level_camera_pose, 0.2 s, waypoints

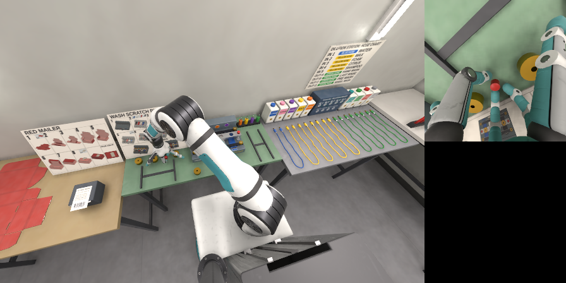R -306 822 458, 0 100 0, -23 0 97, 30, tips 0 -23 147, 112 -37 130, 14 19 147, -13 18 147, -113 -37 129. Base. Head -14 54. Camera 837, 0 81 58, 100 0 0
R423705365500600500477500597030t500500500i500500500m500500500r500500500l500500500 B500500500 E500500

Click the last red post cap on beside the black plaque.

R423706364500600500477500597019t500506500i501500499m497496500r503495500l500500501
